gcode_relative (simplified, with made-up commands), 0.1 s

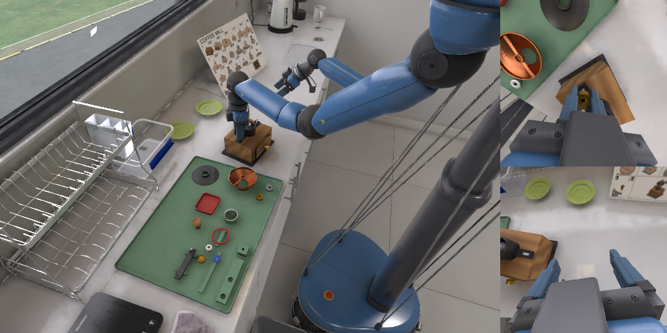R 621 -206 1003, 62 23 -75, 36 -93 0, 94. L 618 88 971, 0 1 -100, 74 -67 0, 23. Base. Camera 91 845 1737, 37 -59 -71, -84 -54 1

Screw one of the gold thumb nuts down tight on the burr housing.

T2 G91 G1 X0.0 Y0.0 Z0.0 A0.0 B0.0 C0.0 S0.1
